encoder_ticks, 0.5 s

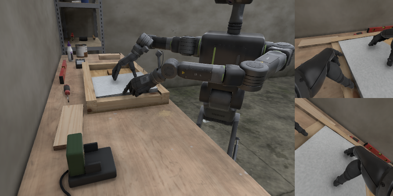R joints 101 116 -89 141 57 -85 74, 271 -493 91, 4 0 -100, 65 -76 3, 96, tips 16 -12 123, 21 105 124, 4 106 125, -13 107 122, -28 104 102. L joints 86 -17 -88 64 86 -39 45, 382 -362 79, -43 -44 -79, -70 72 -3, 72, tips 15 12 123, 15 -105 124, 6 -44 74, -10 -40 67, -21 -39 60. Torso joints 262. Camera 1122 49 426, -82 -39 -41, -44 90 3
3201,3370,1035,3648,2697,1082,2890,96,16,-12,123,21,105,124,4,106,125,-13,107,122,-28,104,102,3027,1850,1052,2771,3025,1608,2564,72,15,12,123,15,-105,124,6,-44,74,-10,-40,67,-21,-39,60,262

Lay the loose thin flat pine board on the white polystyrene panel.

3189,3372,1011,3649,2671,1105,2903,96,15,-12,123,21,105,125,4,106,125,-13,107,122,-28,104,102,3027,1850,1052,2771,3025,1607,2564,71,15,12,124,15,-105,124,6,-44,74,-10,-40,67,-21,-40,60,262
